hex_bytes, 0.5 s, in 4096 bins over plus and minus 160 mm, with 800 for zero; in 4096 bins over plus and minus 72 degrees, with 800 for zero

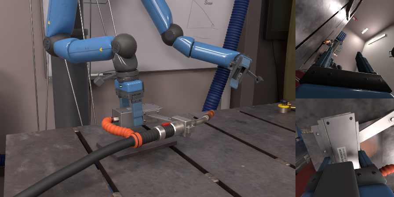R -47 278 915, 10 100 3, 50 -2 -87, 71. L 326 165 1079, -31 11 -94, 35 -91 -22, 73. Camera 333, 0 23 97, 100 -1 0

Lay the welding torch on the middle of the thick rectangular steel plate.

7FA7F67FD7FE7FD8145B780A7FB800800800800415
